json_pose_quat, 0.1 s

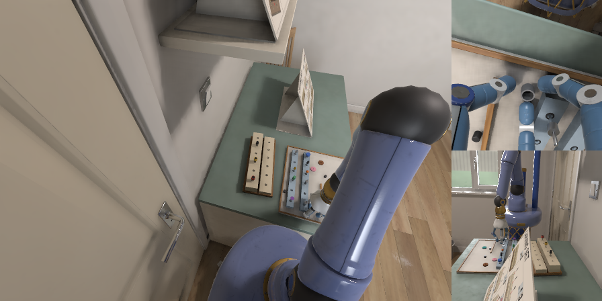R 357 -89 24, 0 0 -100, 26 97 0, 28, tips 0 -22 146, 19 11 146, -19 11 147. Base. Camera 11 172 782, 57 17 -80, 28 -96 0
{"arm": {"position": [0.357, -0.089, 0.024], "rotation": [0.002, 0.130, 0.992, 0.000], "gripper": 0.028, "thumb": [0.000, -0.022, 0.146], "index": [0.019, 0.011, 0.146], "middle": [-0.019, 0.011, 0.147]}, "base": [0.000, 0.000, 0.000]}

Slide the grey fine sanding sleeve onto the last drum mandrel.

{"arm": {"position": [0.357, -0.089, 0.025], "gripper": 0.019, "thumb": [0.000, -0.017, 0.146], "index": [0.015, 0.009, 0.146], "middle": [-0.014, 0.008, 0.147]}}
